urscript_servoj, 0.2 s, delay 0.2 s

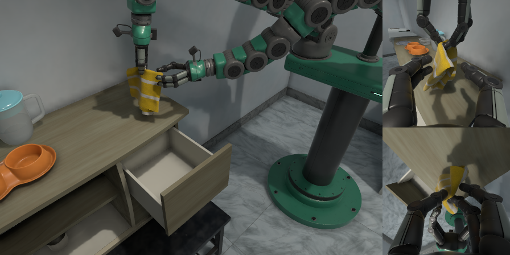R joints 16 24 1 -3 -1 36 110, 816 -451 987, 13 -4 -99, -61 -79 -4, 8, tips 0 -5 144, 12 32 146, -12 8 148. L joints -51 20 8 19 -3 -14 84, 760 -421 956, 76 -64 -10, -64 -77 0, 53, tips 0 36 146, 12 -34 147, -12 -34 146. Camera 1279 233 1407, -55 -55 -64, -70 72 -2
servoj([0.2778, 0.4241, 0.0131, -0.0443, -0.0124, 0.6362, 1.9269]) # right
rq_move(239) # right
set_thumb([0.000, -0.005, 0.144]) # right
set_index([0.012, 0.032, 0.146]) # right
set_middle([-0.012, 0.008, 0.148]) # right
servoj([-0.8879, 0.3538, 0.1367, 0.3371, -0.0529, -0.2515, 1.4706]) # left
rq_move(147) # left
set_thumb([0.000, 0.036, 0.146]) # left
set_index([0.012, -0.034, 0.147]) # left
set_middle([-0.012, -0.034, 0.146]) # left

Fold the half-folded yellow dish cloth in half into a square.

servoj([0.2778, 0.4251, 0.0131, -0.0461, -0.0122, 0.6377, 1.9269]) # right
rq_move(255) # right
set_thumb([0.000, 0.003, 0.140]) # right
set_middle([-0.012, -0.005, 0.143]) # right
servoj([-0.8893, 0.3603, 0.1359, 0.3266, -0.0522, -0.2446, 1.4768]) # left
rq_move(146) # left
set_index([0.012, -0.035, 0.147]) # left
set_middle([-0.012, -0.035, 0.146]) # left
